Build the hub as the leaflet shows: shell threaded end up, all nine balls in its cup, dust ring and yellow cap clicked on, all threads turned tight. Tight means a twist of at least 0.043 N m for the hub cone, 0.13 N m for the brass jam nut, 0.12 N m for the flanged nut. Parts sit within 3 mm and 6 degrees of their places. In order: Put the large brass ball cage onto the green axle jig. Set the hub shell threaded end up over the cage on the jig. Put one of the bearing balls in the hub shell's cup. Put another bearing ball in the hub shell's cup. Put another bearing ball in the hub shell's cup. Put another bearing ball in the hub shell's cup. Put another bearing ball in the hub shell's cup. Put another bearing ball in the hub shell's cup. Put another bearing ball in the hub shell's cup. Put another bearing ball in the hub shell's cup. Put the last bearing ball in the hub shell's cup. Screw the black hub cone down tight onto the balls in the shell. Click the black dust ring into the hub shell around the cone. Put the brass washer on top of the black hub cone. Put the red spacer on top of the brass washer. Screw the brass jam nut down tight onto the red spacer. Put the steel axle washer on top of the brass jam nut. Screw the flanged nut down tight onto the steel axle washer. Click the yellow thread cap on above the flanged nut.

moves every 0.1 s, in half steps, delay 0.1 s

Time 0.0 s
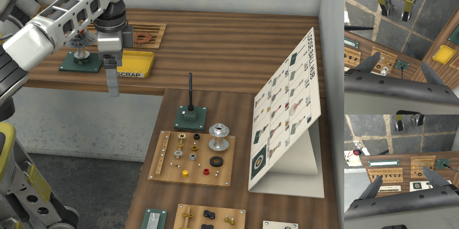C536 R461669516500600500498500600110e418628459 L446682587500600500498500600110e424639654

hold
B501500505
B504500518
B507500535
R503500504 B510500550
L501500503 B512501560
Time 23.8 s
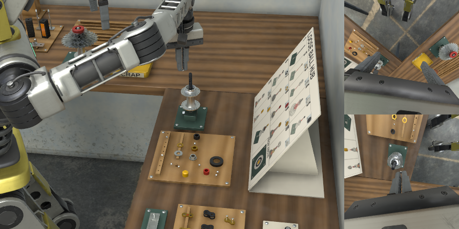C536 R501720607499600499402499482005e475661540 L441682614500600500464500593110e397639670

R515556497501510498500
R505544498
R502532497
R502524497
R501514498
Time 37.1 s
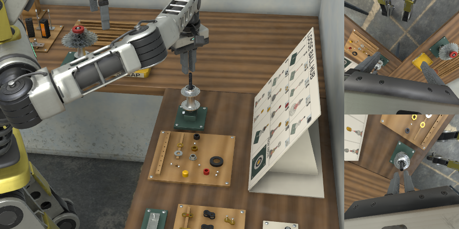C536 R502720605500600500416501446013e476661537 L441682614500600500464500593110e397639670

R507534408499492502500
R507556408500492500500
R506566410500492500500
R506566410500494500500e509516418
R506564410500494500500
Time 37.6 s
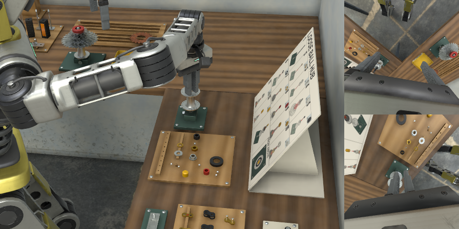C536 R504728582500600500420500440013e482661514 L441682614500600500464500593110e397639670

R506564410499492502500
R505566409499492502500
R505564412
R506560423500498500500
R504556438
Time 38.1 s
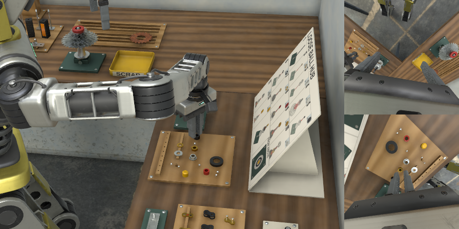C536 R505746557500600500423500436013e481668493 L441682614500600500464500593110e397639670

R502544463
R502532480
R501516494
R501504498
hold
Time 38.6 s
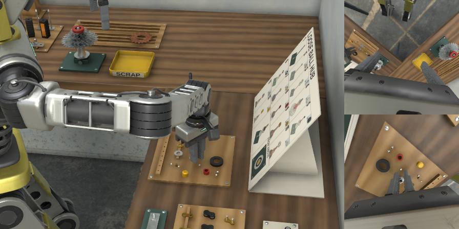C536 R506756548500600500424500435013e480673487 L441682614500600500464500593110e397639670

hold
R500508500
R500518500
R500520500
R500514500
R500508500
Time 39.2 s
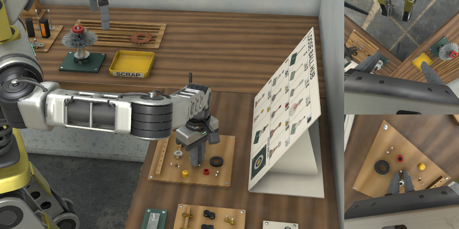C536 R506760548500600500424500435013e480674487 L441682614500600500464500593110e397639670

hold
hold
R500500500500498500493
hold
R500500500500500500500
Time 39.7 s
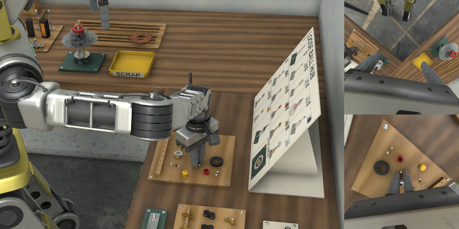C536 R506760548500600500424500435005e480675487 L441682614500600500464500593110e397639670

hold
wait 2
R499484506
R497468514500496500500
R490454535500486500500e505476523
R484448558500478500500e507468541
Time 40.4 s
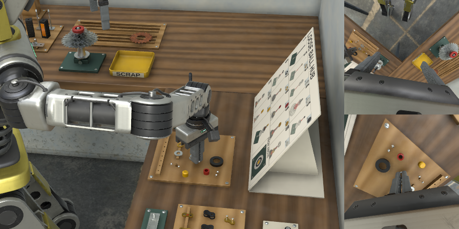C536 R505756550500600500426500433005e481672489 L441682614500600500464500593110e397639670

R480450578500472500500e510476556
R478456586500470500500e511484568
R477460590500470500500
R476460592500470500500
R476460592500470500500
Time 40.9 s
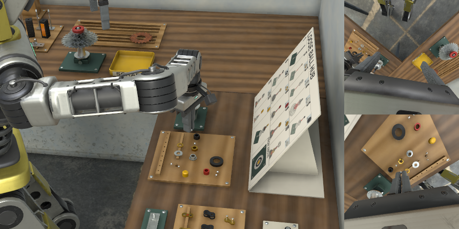C536 R500744569500600500444500417005e483667503 L441682614500600500464500593110e397639670

R475460591500470500500
R477460590501472498500
R481462588503474499500
R490468579502482501500
R502480567500490500500
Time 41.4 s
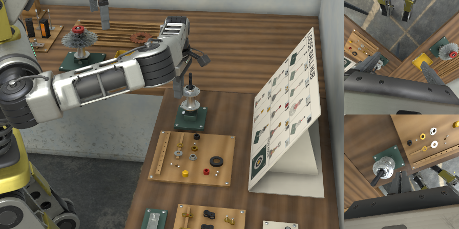C536 R494732596500600500470500405005e480665529 L441682614500600500464500593110e397639670

R516496541500494500500
R526508519
R526514503
R519514499
R513508498
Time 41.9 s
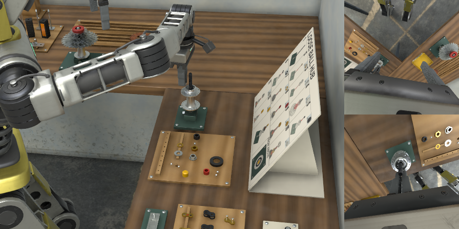C536 R499732604499600500473500404005e478668536 L441682614500600500464500593110e397639670

hold
hold
hold
R500500500500500500510
R500500500500500500508
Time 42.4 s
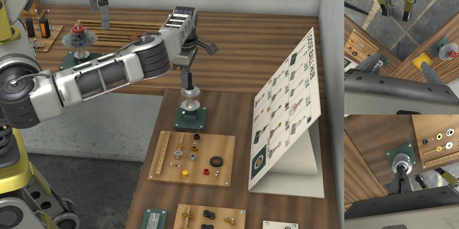C536 R500733604500600500473500404015e478668536 L441682614500600500464500593110e397639670

hold
hold
R490498501
R476492503
R466492488500498500500
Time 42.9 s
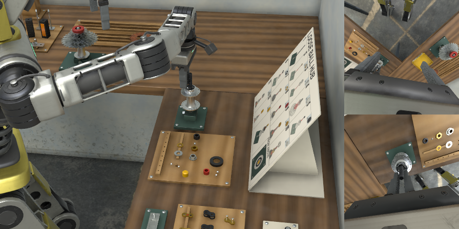C536 R497732604500600500473500404013e478667535 L441682614500600500464500593110e397639670

R458502461500496500500
R463518434500496500500
R478532417500496500500
R489538409500494500500
R492540407500494500500e508502415
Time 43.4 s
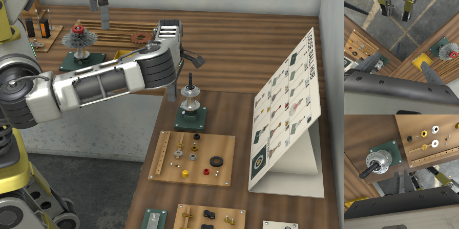C536 R490738587501600500477501403013e482666517 L441682614500600500464500593110e397639670

R492542407499494502500
R492540407499494502500
R491540408499494502500
R493540409500496500500
R494538416498496499500
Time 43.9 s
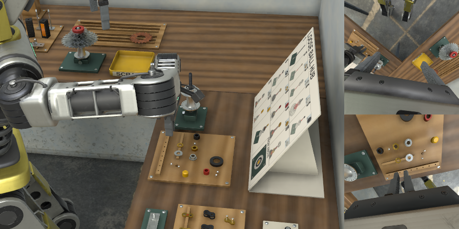C536 R487749561500600501482501402013e481669494 L441682614500600500464500593110e397639670

R494534428
R495528447
R498522467
R498514483
R499506493
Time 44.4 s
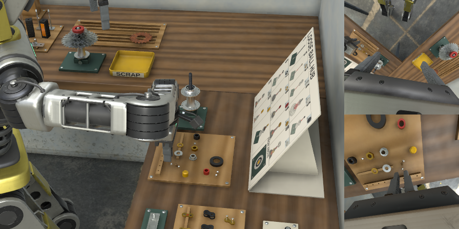C536 R486756548500600500484500401013e478672483 L441682614500600500464500593110e397639670

hold
hold
R500510500
R500518500
R500518500e503502504
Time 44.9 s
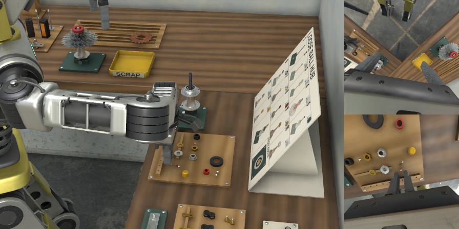C536 R486758548500600500484500401013e479673483 L441682614500600500464500593110e397639670

R502514501e502500508
hold
R500502500
hold
R500502500502500501493
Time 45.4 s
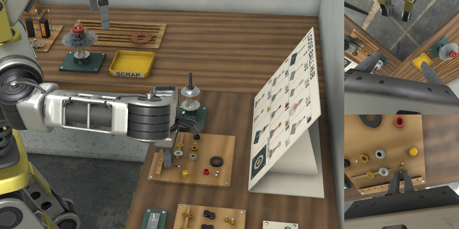C536 R486760548500600500484500401013e479673484 L441682614500600500464500593110e397639670

hold
R500500500500500500500
hold
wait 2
R501484507500502500500
R500466516500506500500
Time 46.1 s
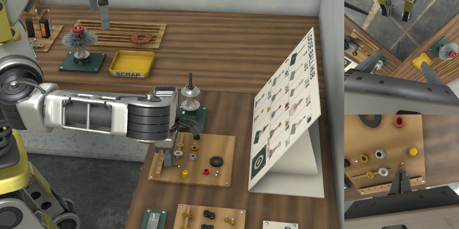C536 R486760548500600500483500401005e479673484 L441682614500600500464500593110e397639670

R504454539500518500500
R508450564500530500500
R510450585500536500500
R509456594500538500500
R510458597500540500500
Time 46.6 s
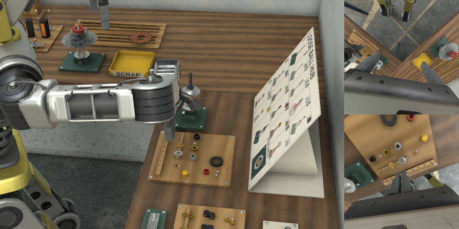C536 R488746567500600500457500410005e482668499 L441682614500600500464500593110e397639670

R510460597500540500500e504480591
R510460597500540500500
R510460597500540500500
R510460597500538500500
R516462596501534498500
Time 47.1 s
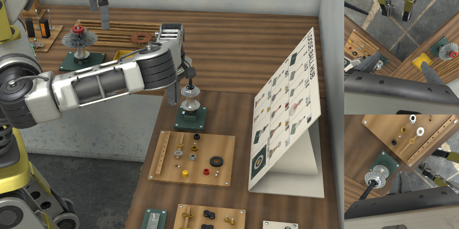C536 R491735593499600499427499432005e481664524 L441683614500600500464500593110e397639670

R525470583501526498500
R535482565503518499500
R538496535
R535508510500504500500
R526514494
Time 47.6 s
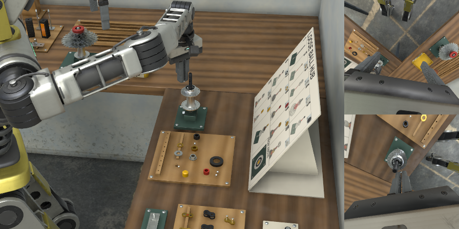C536 R499731607500600500418500443005e477666539 L441682614500600500464500593110e397639670

R517512489
R509508491
hold
hold
hold
R500500500500500500510
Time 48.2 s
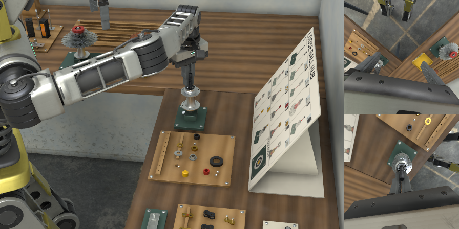C536 R502733606500600500417500444005e477668539 L441682614500600500464500593110e397639670

R500500500500500500508
hold
hold
hold
R490492510500498500500
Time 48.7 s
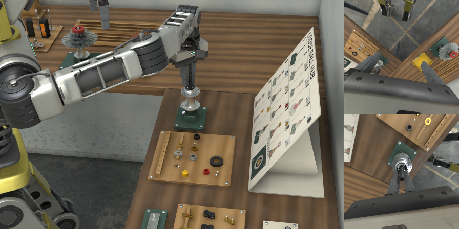C536 R502733606500600500417500444013e477668539 L441682614500600500464500593110e397639670

R478484520500492500500
R467482502500474500500
R463486472500452500500
R478498437501438498500
R496514413500432500500
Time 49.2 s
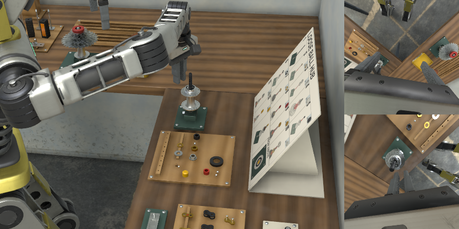C536 R494730601501600500440500420013e479664532 L441682614500600500464500593110e397639670

R516526406499430502500
R527532405499428502500
R534536405500426500500
R535538403500426500500
R537538404500428500500
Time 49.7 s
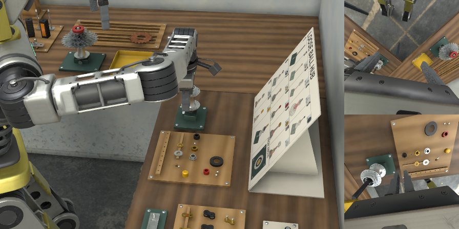C536 R501739575500600500503500400013e483669507 L441682614500600500464500593110e397639670

R536536406499428502500
R536536406499426502500
R536536406500426500500e485514428
R534538405500432500500e482512433
R534536409500442500500e481514439
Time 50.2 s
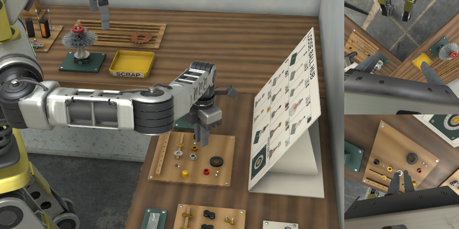C536 R511749549500600500565500424013e480674487 L441683614500600500464500593110e397639670

R529530422500462500500
R523524442498482499500
R515522460
R509518475
R505512487
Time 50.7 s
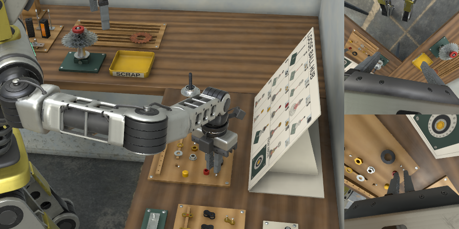C536 R516756535500600500577500437013e477677479 L441682614500600500464500593110e397639670

hold
hold
hold
R499508502
R499516502
R500518500
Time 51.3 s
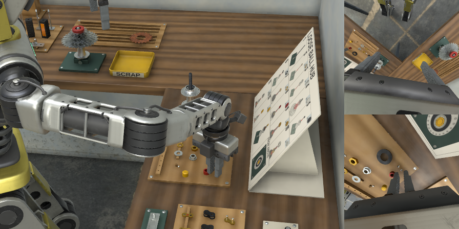C536 R517758534500600500577500436013e477678479 L441682614500600500464500593110e397639670

R500514500
R500510500
hold
hold
R500500500502500501493
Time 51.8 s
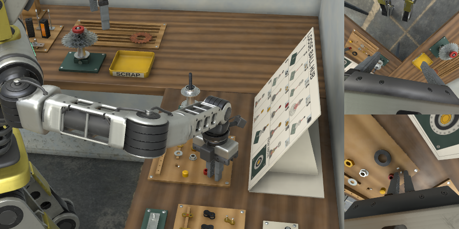C536 R517760534500600499577500436013e477679480 L441682614500600500464500593110e397639670

hold
hold
hold
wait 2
R500482500
R500464504
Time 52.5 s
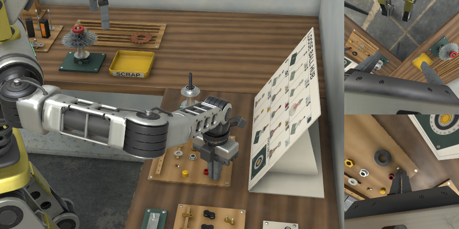C536 R517759534499600500577500436005e477679479 L441682614500600500464500593110e397639670

R495442518500502500500
R489430533498506499500
R481438558500510500500
R474456579500512500500e518474551
R470468591500512500500
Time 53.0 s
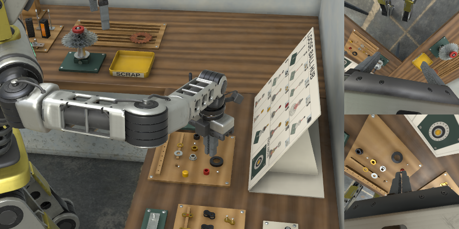C536 R514745544500600500574500432005e478673482 L441682614500600500464500593110e397639670

R468472594500514500500
R467476596500514500500
R467476596500512500500
R470476595502512501500
R470476595502514501500
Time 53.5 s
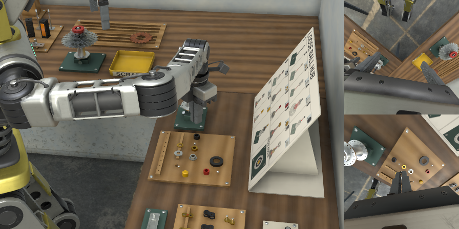C536 R504737572500600500564500423005e483669505 L441682614500600500464500593110e397639670

R469478593500512500500
R471478589500510500500
R479482575500508500500
R488490559
R494498544
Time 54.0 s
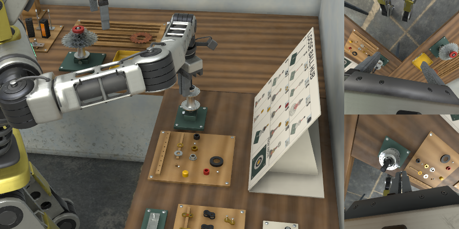C536 R498732594500600500557500418005e481667525 L441682614500600500464500593110e397639670

R499504534
R507508524
R509508516
R507506508
R503502502501502498500
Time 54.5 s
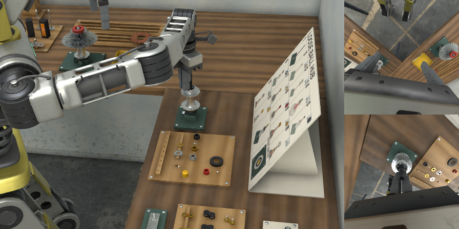C536 R499733600500600500557500418005e480669531 L441682614500600500464500593110e397639670

hold
R501500498500500500500
R500500500
R500500500500500500510
R500500500500500500508
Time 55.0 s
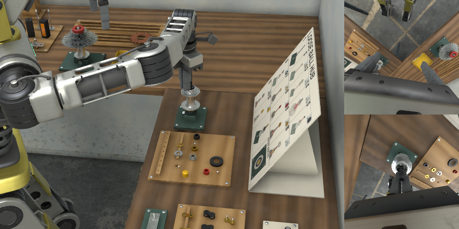C536 R499733600500600500557500418015e480669531 L441682614500600500464500593110e397639670

hold
hold
R498500499
R492494486500498500500e502486483
R488492468500494500500
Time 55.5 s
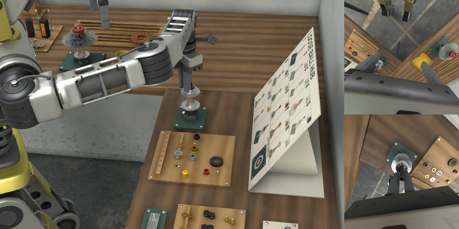C536 R498733599500600500557500418013e480668530 L441682614500600500464500593110e397639670

R498502442500484500500
R512518420500474500500
R527530410500468500500
R533536407500468500500
R535538407499468502500
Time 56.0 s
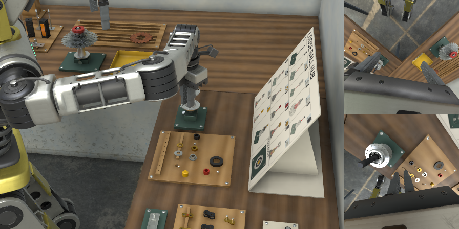C536 R502737581500600500573500431013e483668515 L441682614500600500464500593110e397639670

R535538407499468502500
R535538407500468500500
R536538406500468500500
R537536408500470500500
R536536410500472500500e485512441
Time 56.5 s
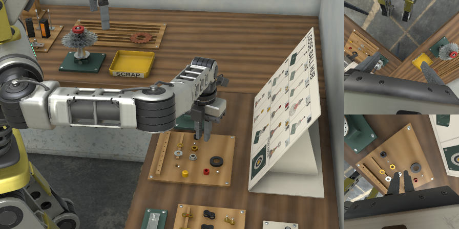C536 R511747555500600500590500456013e482674494 L441682614500600500464500593110e397639670

R531534419498480499500e487508457
R525530434
R518526455500498500500
R511520472
R505510487
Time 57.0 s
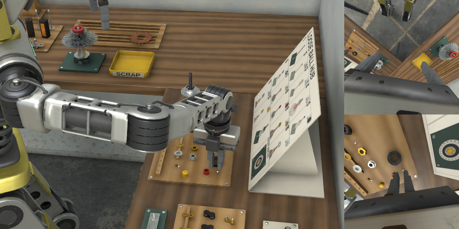C536 R518756537500600500594500467013e478678482 L441683614500600500464500593110e397639670

hold
hold
R501508503
R501518503
R500518500
R500514500
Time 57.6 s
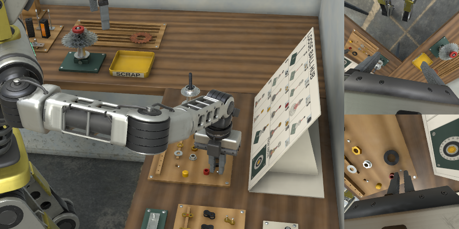C536 R518759537500600500594500467013e478679482 L441682614500600500464500593110e397639670

R500508500
hold
hold
R500500500500500500493
hold
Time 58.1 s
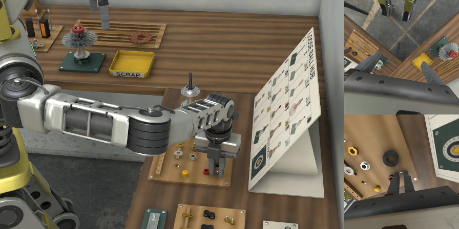C536 R518760537500600500594500467013e479680482 L441682614500600500464500593110e397639670

hold
hold
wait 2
R500482500
R498460503
R493436521500502500500
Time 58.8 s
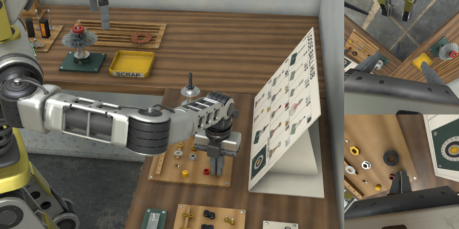C536 R518757537500600500594500467005e478679482 L441682614500600500464500593110e397639670

R486424542500506500500
R476436569500510500500
R468456590500510500500
R465468600500510500500e518476571
R464470601500512500500
